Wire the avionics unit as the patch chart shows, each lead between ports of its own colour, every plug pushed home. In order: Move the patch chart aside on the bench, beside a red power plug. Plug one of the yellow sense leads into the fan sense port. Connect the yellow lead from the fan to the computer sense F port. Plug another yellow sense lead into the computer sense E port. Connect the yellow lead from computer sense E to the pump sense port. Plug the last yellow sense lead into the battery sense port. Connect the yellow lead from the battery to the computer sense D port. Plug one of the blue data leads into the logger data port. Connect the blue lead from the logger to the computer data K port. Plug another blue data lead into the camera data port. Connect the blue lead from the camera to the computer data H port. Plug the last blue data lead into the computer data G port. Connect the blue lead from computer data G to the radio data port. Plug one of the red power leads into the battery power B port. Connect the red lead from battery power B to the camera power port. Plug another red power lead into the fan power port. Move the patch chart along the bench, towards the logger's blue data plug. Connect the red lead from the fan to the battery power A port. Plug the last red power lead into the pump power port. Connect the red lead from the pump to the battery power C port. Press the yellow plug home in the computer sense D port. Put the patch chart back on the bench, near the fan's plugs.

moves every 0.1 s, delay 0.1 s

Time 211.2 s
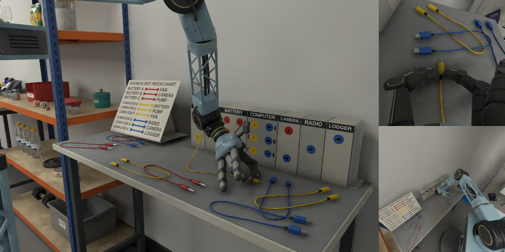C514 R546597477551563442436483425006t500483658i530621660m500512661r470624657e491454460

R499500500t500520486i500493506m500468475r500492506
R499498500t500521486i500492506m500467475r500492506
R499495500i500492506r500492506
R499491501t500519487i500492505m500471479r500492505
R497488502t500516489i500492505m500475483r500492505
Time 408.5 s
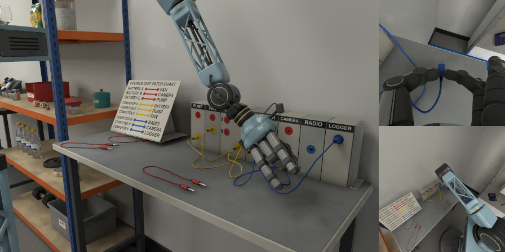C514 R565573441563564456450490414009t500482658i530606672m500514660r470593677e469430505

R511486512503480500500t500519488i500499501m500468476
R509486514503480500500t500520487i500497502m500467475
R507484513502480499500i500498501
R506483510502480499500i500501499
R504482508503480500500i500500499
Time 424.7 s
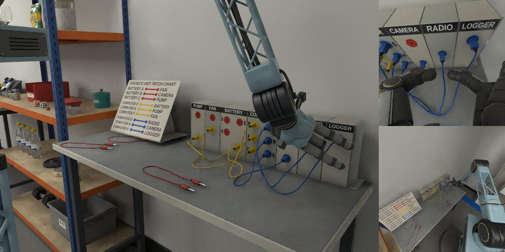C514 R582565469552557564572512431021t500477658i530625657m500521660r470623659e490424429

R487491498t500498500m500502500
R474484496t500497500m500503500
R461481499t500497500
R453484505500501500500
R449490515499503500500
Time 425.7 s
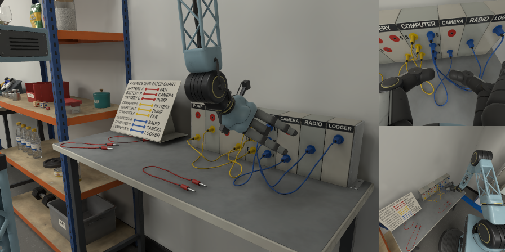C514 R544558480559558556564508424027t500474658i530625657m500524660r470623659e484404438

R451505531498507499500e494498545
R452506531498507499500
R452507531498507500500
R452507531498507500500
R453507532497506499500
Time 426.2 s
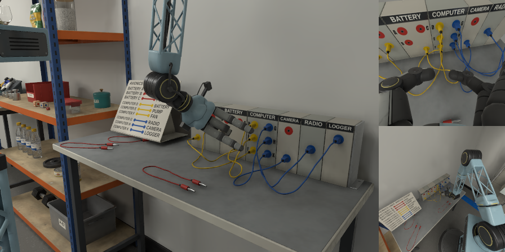C514 R519561495566559546554505416027t500474658i530625657m500524660r470623659e481404459

R452507532497506499500
R453508532498507499500e487514551
R453508532498507499500
R453508533498507499500
R453508532498507500500
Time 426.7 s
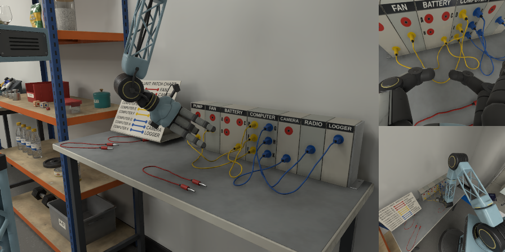C514 R495564511571560535545500410027t500474658i530625657m500524660r470623659e475409483

R453507532497507500500
R453508533497507500500
R453508533498507499500
R454508533498507499500
R454508532498507500500
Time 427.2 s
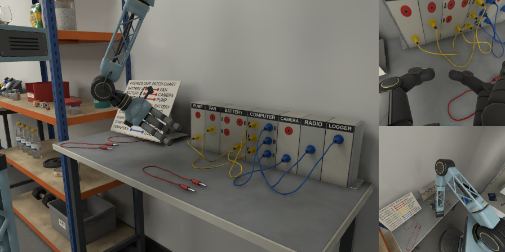C514 R471568527575561524533496406027t500474658i530625657m500524660r470623659e464418506

R453508533497507500500
R453508532497507500500
R454508533498507500500
R454508532498507500500
R454508532498507500500e472521528
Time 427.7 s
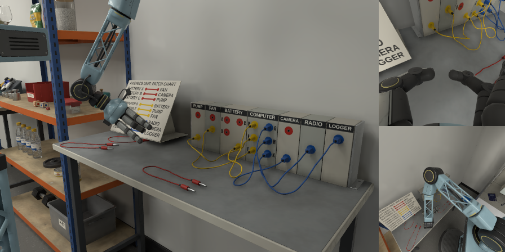C514 R447572544578562512521492403027t500474658i530625657m500524660r470623659e450427525

R454509532497507501500e473521525
R454509532497507501500e472522524
R454509532498506501500e470522523
R454509532498506500500e470522522
R454509531498506501500
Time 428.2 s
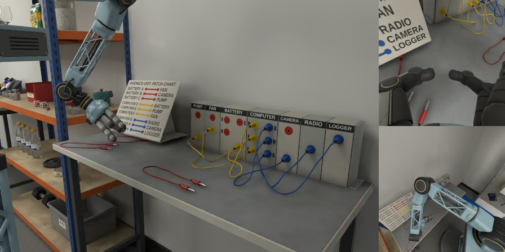C514 R423577560578563499509487401027t500474658i530625657m500524660r470623659e435438539

R456509531498507501500
R460510528498506501500
R465510524499505500500
R474513518499504500500
R482515512499503501500
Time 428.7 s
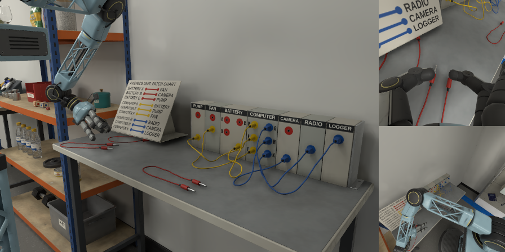C514 R403582574577563488498483401027t500474658i530625657m500524660r470623659e418449549

R492511507
R498504502
hold
hold
R507509500500500500500
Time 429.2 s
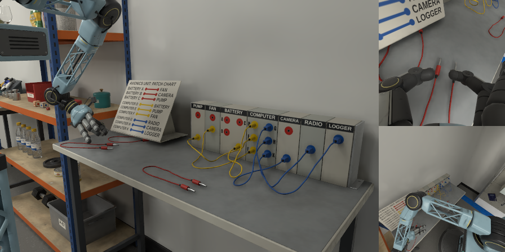C514 R399586576576563486496482402027t500474658i530625657m500524660r470623659e414454550

R513518500500501500500e507514497
R512523499e504519498
R506522500e501519499
R501518500
R500514499
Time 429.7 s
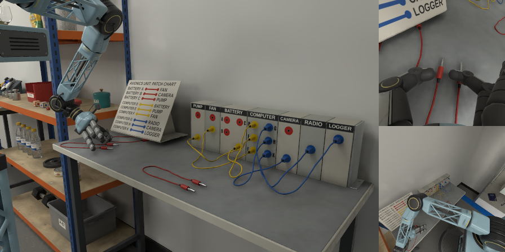C514 R403595576576563485495482402027t500474658i530625657m500524660r470623659e415461550

R500507500
hold
hold
R500502500
R499501500t500502501m500498500r500502498
Rt500505501m500495500
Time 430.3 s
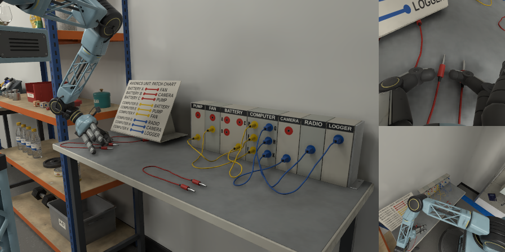C514 R403597577576564486495484401026t500475657i530625657m500524660r470623659e415463550

hold
Rt500504500m500495500
R500501498t500504500m500495500
Rm500495500
Rt500504500m500495500
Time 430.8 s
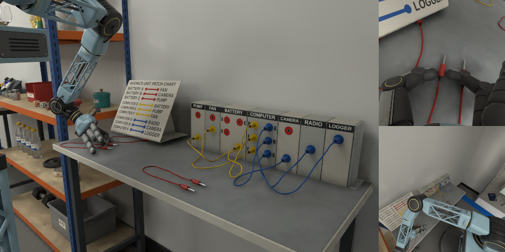C514 R403597577576564486495483401015t500479658i530625657m500518660r470622660e415463550

Rt500504500m500495500
Rt500504499m500495500
Rt500500499m500499499
Rt500507495i500496503m500488492r500501499
Rt500514491i500493506m500477483r500498502
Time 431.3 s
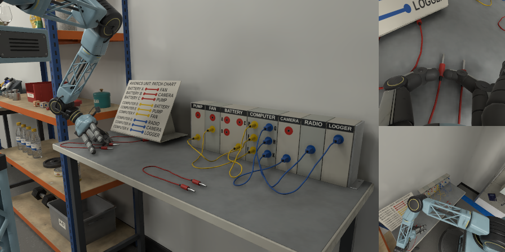C514 R403597577576564485495483402007t500483658i530625657m500513661r470622660e414463550

Rt500519487i500493506m500469476r500494505
R500498500i500492506r500492506
R500495500t500520487i500492506m500468476r500492506
R499491500t500519488i500492506m500470478r500493505
R497487500t500516490i500492505m500474482r500492505
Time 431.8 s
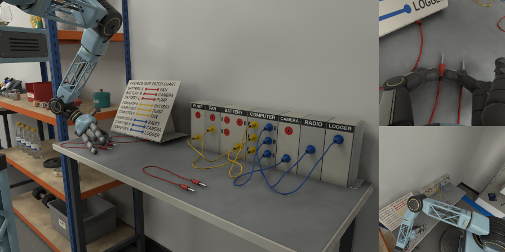C514 R403596577576563485495482402006t500483658i530614665m500512660r470613666e415463550

R495484501t500513492i500492505m500478486r500492505
R493483502t500510495i500492505m500483490r500492505
R495488501i500492505r500493504
Ri500493503r500496502
Ri500497501r500499500
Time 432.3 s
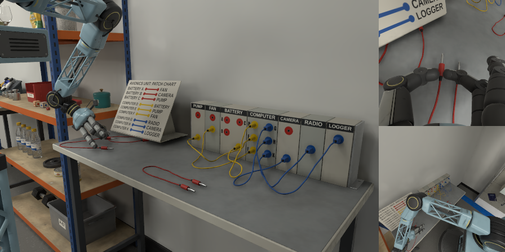C514 R401589577576564485495483402006t500483658i530602673m500512661r470602674e414457550

Ri500498501m500483489r500499500
R500498500i500496501r500498501
R500486500
R501471499r500497501
R503457499
